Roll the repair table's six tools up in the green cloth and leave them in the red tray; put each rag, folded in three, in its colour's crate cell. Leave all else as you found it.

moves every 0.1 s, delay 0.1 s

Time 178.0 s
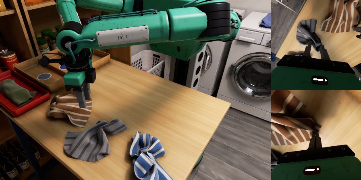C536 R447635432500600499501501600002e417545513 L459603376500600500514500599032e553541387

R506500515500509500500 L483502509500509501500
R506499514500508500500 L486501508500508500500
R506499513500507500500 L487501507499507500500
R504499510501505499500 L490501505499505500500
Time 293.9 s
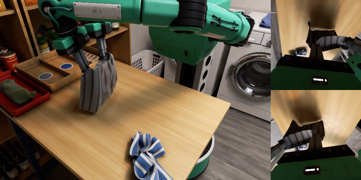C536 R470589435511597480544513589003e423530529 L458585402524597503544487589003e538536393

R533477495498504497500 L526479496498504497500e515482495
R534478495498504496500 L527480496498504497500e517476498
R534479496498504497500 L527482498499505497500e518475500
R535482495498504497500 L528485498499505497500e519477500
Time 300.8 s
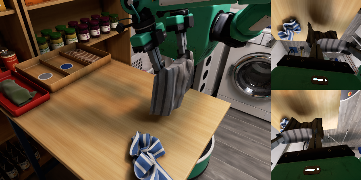C536 R545581418516594469566513574003e464501488 L521582389533594490563486576003e591516375

R509527498501501502500 L509527497502500502500e508513491
R506528499502501503500 L507528498503500503500e508513491
R504526501503500503500 L504526500502500503500
R499526503503500503500 L500526503502499503500
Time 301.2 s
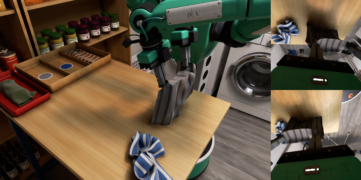C536 R549593417512595472566513574003e471503480 L525594388530595493564486576003e596521371

R492526509502500503500 L493526508503499503500
R486525514502500503500e501502498 L487525513503500504500
R483523518503501503500 L483523517503500504500
R482521521503501503500 L481521520503500503500e478509500
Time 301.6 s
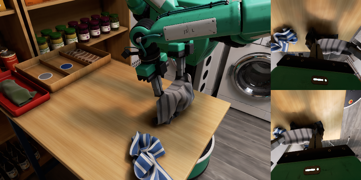C536 R545605420508597476566513574003e473505476 L521606391525597497564486576003e594528367

R481519521503500503500 L480519521503500503500e477507502
R479518520502500503500 L480517521502500503500
R477515521502500503500 L478515522502500503500
R477513523502500503500 L475514523502499503500
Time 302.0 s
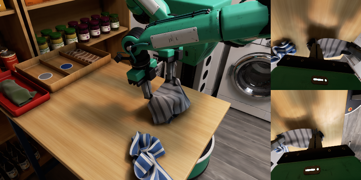C536 R536614429503598480565513574003e471505478 L512615400521598501564486575003e584531368

R476513524502501502500 L475514524502500503500e472509506
R475513524502501502500 L475512524502500503500e472507508
R474512525502500503500 L474510524502500503500e472509508
R475511524502500503500 L474510524502500502500e472511509
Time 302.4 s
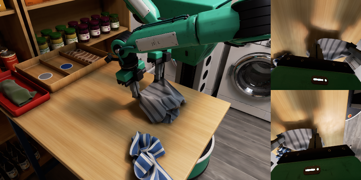C536 R524620438500599483565513574003e465505483 L500621410517598504564486575003e572535370

R475510524502500502500 L474510525502500502500e471511511
R474509524502500502500 L474509525502500502500e473510511
R472509525502501502500 L474508525502499503500e474510512
R472509525502501502500 L474508525502499503500e474511513
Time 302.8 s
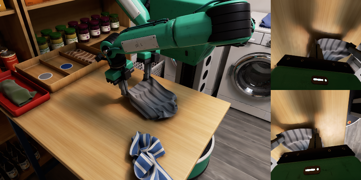C536 R512625449496599486565513575003e459504489 L488625420514599507565485575003e559539375

R473508524502500503500 L475508526502500502500e474511515
R474507523502500503500e486501518 L475507525501500502500
R476507523502500502500e481506519 L477507522501500502500
R480506520e471517520 L479506519501500502500
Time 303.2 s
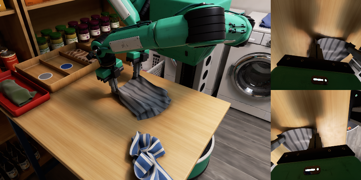C536 R500628459493599488565513575003e453505497 L476629431512599509565486575003e547543382

R484505516501500502500e468523519 L483506516501500502500
R487503513e474521517 L488504512501500502500
R494501507501501501500e485513510 L494501506
hold
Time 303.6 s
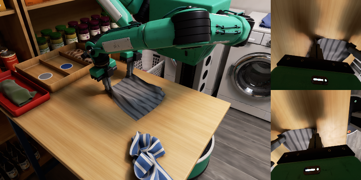C536 R493631465492599489565513575003e440513505 L469631437510599510565486575003e540546386

hold
hold
hold
hold
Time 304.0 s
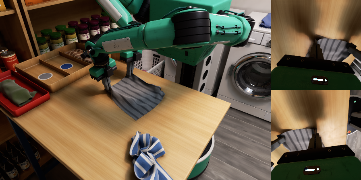C536 R493631465492599490565513575003e439513506 L469631437509599510565486575003e540546387

R500500500
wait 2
L501499500
R501499500
hold
R500501501501500500500 L500501501
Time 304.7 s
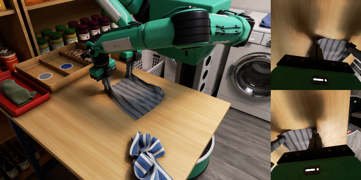C536 R493631465492599490565513575003e439514506 L469631437509599510565486575003e540546387

R498506504502500498500e488513504 L497505504498500502500
R495510507503500497500e479524509 L494509506497500503500
R492511508504500497500e476529513 L492511508496500504500
R493510507504500497500e479528513 L493511508496500504500
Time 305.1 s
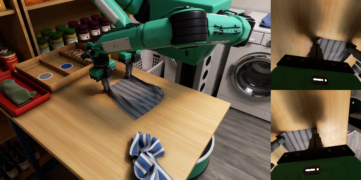C536 R491633467494600493565509575003e435519508 L467634438507599508565489575003e538547388

R496509506503500497500e483523511 L494508506497500503500
R498506504502500498500e489516507 L497505503498500502500
R500502502
L501502501
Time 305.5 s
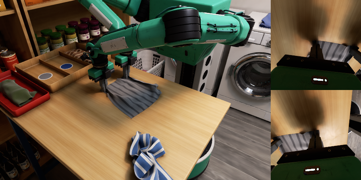C536 R488637469498600498565503576003e427528512 L464637440503600503565496576003e535547392

hold
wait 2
L501501500
R501500500500500500505 L501500500500500500505
R502500502 L500501499
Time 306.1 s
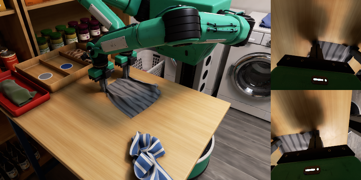C536 R488637469498600498565503576003e427529513 L464637441503600503565496576003e534547392

R503500503501500500505 L499502498500500501505
R504500503 L499501497499500501500
R504500503501500499506 L499500496499500501506
R504500503 L498500496
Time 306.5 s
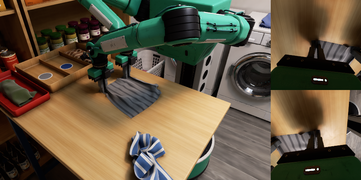C536 R489637470499600499565502576016e427529513 L463637440502600501566498576016e534546392

R505500503501500499505 L498500496499500501505
R505500504 L498500496
R505500504501500500505 L499500496499500501505
R504500503 L499500496
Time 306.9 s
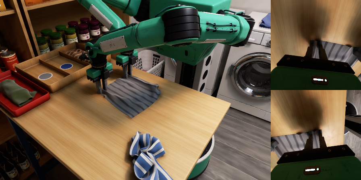C536 R490637472500600500565500576026e427529513 L462637438501600500566499576026e534546392

R504500503500500500506 L499500496500500500506
R504500503 L498500497
R504500503500500500505 L498500497500500500505
R504500503 L499500497
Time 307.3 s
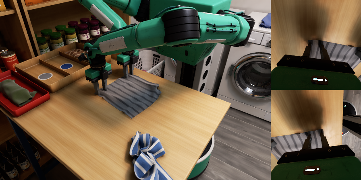C536 R491637473500600500565500576037e427529512 L461637437500600500566500575037e534547392

R504500503501500500505 L499499497500500500505
R504500503 L499500496
L499500497
hold
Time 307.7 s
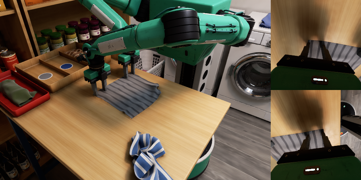C536 R492637474500600501565499576042e427529512 L460637436501600500566500575042e534548392

L501500499
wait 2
L508486498500500501505
R502500500 L516474495500500501503
L522473495
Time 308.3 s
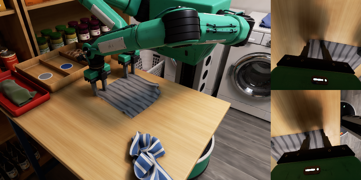C536 R492637474500600501565499576042e427529511 L461635435500600500566500575047e535546391

L525479497500499500500e519483489
L528483497e520483489
L533485497500499500500e523484487
L537487498501498500500e525486485
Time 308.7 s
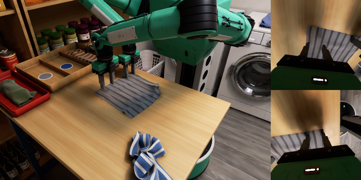C536 R493637474500600501565499576042e427529512 L471626433499600500565501576045e544538386

L539490499501498499504e525488486
L540492499500498499500
L541494500500498500497
L540496500500498500500
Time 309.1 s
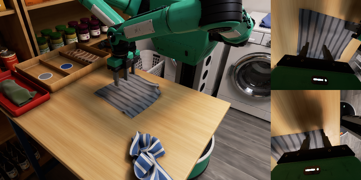C536 R493637474500600501565499576042e427529512 L488621433499600500563500578049e556531380

L540499501500497499500e523492490
L542501501500496499500e524491491
L544502501500495500500e526493491
L543503500500495500500e526495491
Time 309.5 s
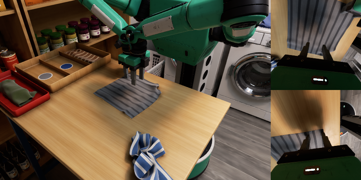C536 R493637474500600501565499576042e427529511 L505621434499600500559500581046e568527376

L541504501500495499500e523497492
L533503501500495499500e518498494
L526502502e514499495
L515501502500499500500e508500497
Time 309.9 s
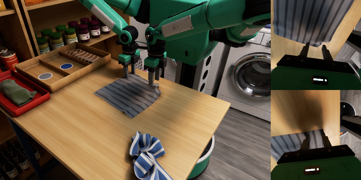C536 R493637474500600501565499576042e427529512 L522622434499600500552500585046e578525373

L505500501500499500500e502501499
Le499501499
hold
R500499501500500499505 L498500500500500500493
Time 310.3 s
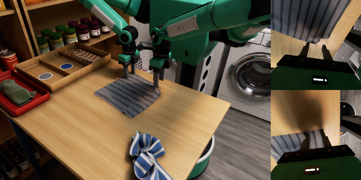C536 R493637474500600501565499576042e427529511 L526623434499600500551500586046e580524372

R498495500e493508512 L490504500
R494491499499500500500e490511519 L481509500500500500491
R490487498e493505521 L475513501
R488485497 L472513501500500500494
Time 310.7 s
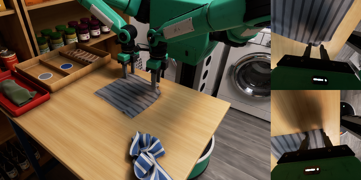C536 R491635473501600500565499576047e425532516 L522625434500600500551500586030e576526373

R485486495 L474513501
R482489494 L479513501
R480491494500499501500 L484514500
R479491495 L488514500e487509503
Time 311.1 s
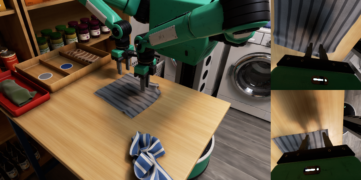C536 R484630471501600500565499576047e423531526 L510631434500600500551500586024e566531375

R482492495500499500500 L492513500e490507502
R487494496 L495510500500500501503
R494497497
L501501500500500500496
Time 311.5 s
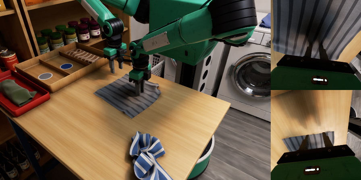C536 R476627469501600500564499577047e422531533 L505637434500600500551500586027e561535376

hold
hold
hold
hold
L504500503500499500500
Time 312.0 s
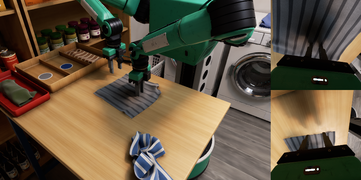C536 R476627469501600500564499577047e422531533 L505637434500600500551500586023e560535376

L508500507500496500500
L511500512500493500497
R501499501 L514501515500492500490
L516501517500491500500
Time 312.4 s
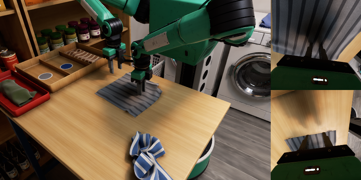C536 R476627469501600500564499577047e422531533 L508637437500600500546500589021e560534376

L518500518500489500509
L519500520500488500500
L519501521500488500500
L520500521501488500500
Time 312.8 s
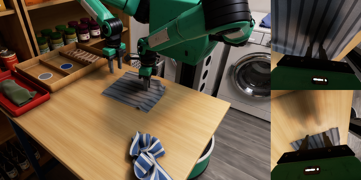C536 R476627469501600500564499577047e422531533 L515637445500600500531500595022e557532379

L520500521501488500500
L519500520500489500500
L518500519500489500500
L517500518500490500500
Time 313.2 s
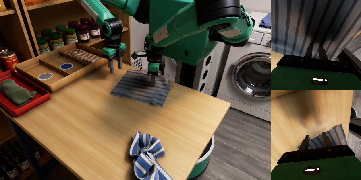C536 R476627469501600500564499577047e422531533 L523637454499600500514500599022e553531383

L515501516501491500500
L513500513501493500500
L511500510500494500500
L507501507500496500500
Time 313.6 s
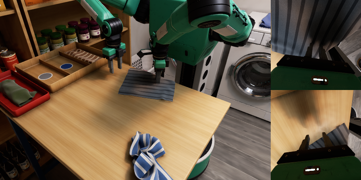C536 R476627469501600500564499577047e422531533 L529637461499600500500500600022e548530387

L504500504
hold
hold
hold
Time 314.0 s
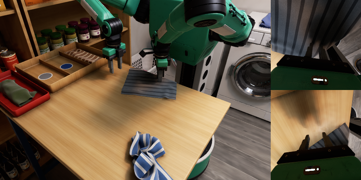C536 R476627469501600500564499577047e422531533 L530637463499600500496500600022e547530388

hold
hold
L500501499
L498501497
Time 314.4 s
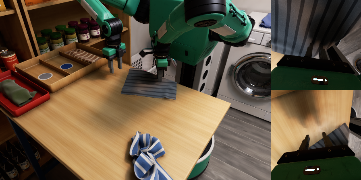C536 R476627469501600500564499577047e422531533 L530637463499600500497500600022e547530388

L496501494
L495501492
L493501491
L492501491
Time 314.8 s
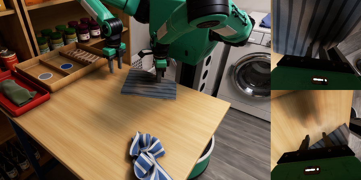C536 R476627469501600500564499577047e422531533 L529637461500600500496500600022e549531386

L492501490
L492501490
L491501489
L491501489
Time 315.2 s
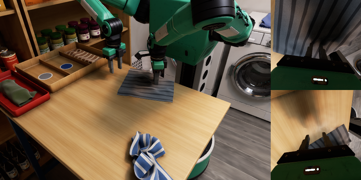C536 R476627469501600500564499577047e422531533 L525637457500600500496500600022e551531384

L491501488500500500500
L490501488
L490501488
L490501488
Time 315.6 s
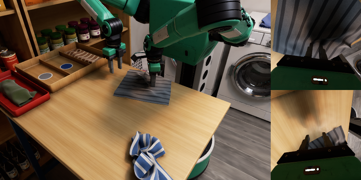C536 R476627469501600500564499577047e422531533 L521637452500600501496499600022e554532381

L491501488
L491501489
L491501489
L492501489500503500500
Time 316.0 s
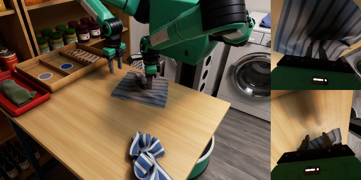C536 R476627469501600500564499577047e422531533 L516637447500600501496499600022e556533379

L491501488500506500500
L490501488499509500500
L490501487499512500500
L490501487500515500500
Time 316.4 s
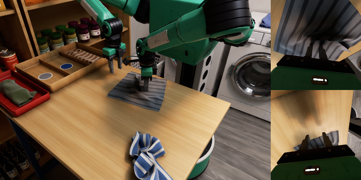C536 R476627469501600500564499577047e422531533 L512637442500600500505500600022e558535377

L489501487500517501500
L490501488500518501500
L491501489500517500500
L492501490500516500500
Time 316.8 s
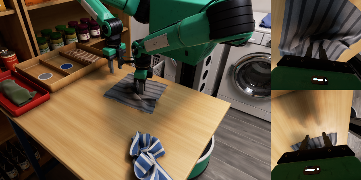C536 R476627469501600500564499577047e422531533 L508637437500600500529500596022e560538375

L493501491500514500500
L495501492500511500500
L496501494499508501500
hold
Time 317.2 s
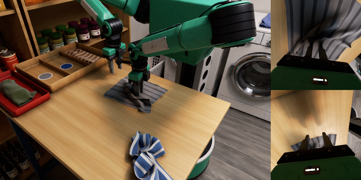C536 R476627469501600500564499577047e422531533 L505637433501600501548499588022e561540373

L500501499500502500500
hold
hold
L502501500
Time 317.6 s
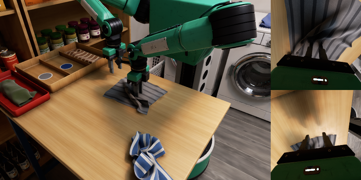C536 R476627469501600500564499577047e422531533 L504637432500600500551499586022e561540373

L506501501500499500500
L510501502500498500500
L513501502
L514500503500498500500
